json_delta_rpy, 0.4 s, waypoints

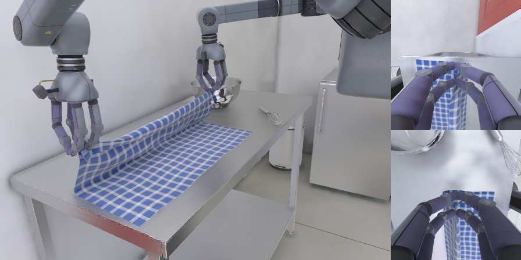R 625 -226 163, 0 -11 -99, -100 1 0, 0, tips 22 -4 177, 22 8 178, -22 9 175, -22 -10 176. L 631 427 162, 0 11 -99, 100 -1 0, 0, tips 22 4 176, 22 -8 177, -22 -9 176, -22 10 175. Camera 16 858 453, 51 -78 -35, -85 -53 -4

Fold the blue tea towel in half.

{"right": {"position": {"x": -19.1, "y": 0.7, "z": -23.7}, "rotation": {"roll": 0.1, "pitch": 0.4, "yaw": 0.0}, "thumb": {"thumb_x": 0.0, "thumb_y": 31.2, "thumb_z": -19.6}, "index": {"index_x": 0.0, "index_y": -44.8, "index_z": -30.7}, "middle": {"middle_x": 0.0, "middle_y": -40.6, "middle_z": -26.6}, "ring": {"ring_x": 0.0, "ring_y": 42.1, "ring_z": -26.6}}, "left": {"position": {"x": -18.5, "y": 3.2, "z": -22.9}, "rotation": {"roll": 0.0, "pitch": 0.2, "yaw": 0.0}, "thumb": {"thumb_x": 0.0, "thumb_y": -30.7, "thumb_z": -19.2}, "index": {"index_x": 0.0, "index_y": 45.4, "index_z": -30.6}, "middle": {"middle_x": 0.0, "middle_y": 42.5, "middle_z": -27.8}, "ring": {"ring_x": 0.0, "ring_y": -41.0, "ring_z": -25.9}}}
